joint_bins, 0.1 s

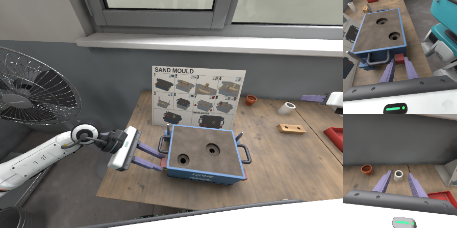R joints 47 106 -68 97 -121 21 48, 470 -693 168, 73 -34 -59, -42 -91 0, 60. L joints 38 47 -55 124 -91 66 -44, 301 20 69, -17 -70 -69, -97 23 0, 33. Torso joints 347. Base. Head -6 48. Camera 148 -8 513, 66 -7 -75, -10 -99 0

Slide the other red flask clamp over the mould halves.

128 128 128 128 128 128 128 120 128 128 128 128 128 128 128 93 128 128 128 128 128 128
